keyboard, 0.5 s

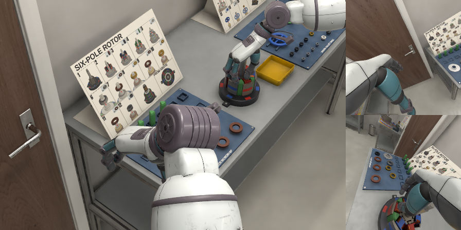R 251 1129 1296, -1 100 -2, -94 -2 -35, 24, tips 22 36 153, 34 81 155, 9 79 153. L -61 805 613, 0 100 0, 86 0 -51, 119, tips 21 14 152, 30 -130 154, 6 -130 154. Camera 1242, 0 72 70, 100 0 0

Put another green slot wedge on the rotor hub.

R> r22 z5 thumb 0 1 0 index 0 -4 0 middle 0 -1 0
